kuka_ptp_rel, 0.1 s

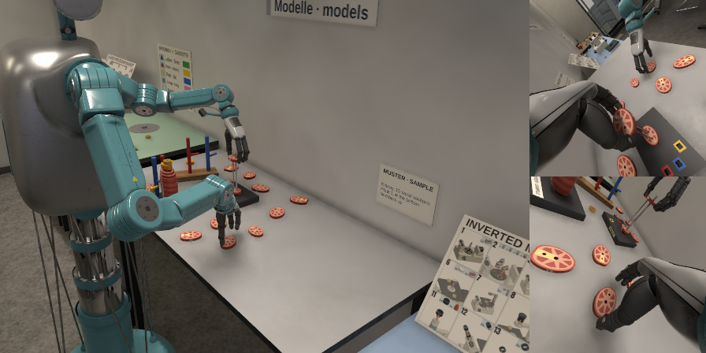R joints -2 43 -24 108 46 -49 -17, 357 -230 38, 0 0 -100, 73 68 0, 80, tips 15 -1 125, 22 94 126, 4 94 126. L joints 54 9 -48 66 69 -75 -50, 510 13 172, -1 0 -100, -8 100 1, 54, tips 15 -7 124, 22 -77 125, 4 -75 126. Torso joints 434. Base. Camera -146 -1298 750, 46 79 -41, 86 -51 0

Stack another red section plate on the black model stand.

R: GRIP(79.3)
L: PTP_REL {A1 -0.03, A2 -0.24, A3 -0.03, A4 -0.86, A5 0.01, A6 0.34, A7 -0.63}
L: GRIP(38.7)
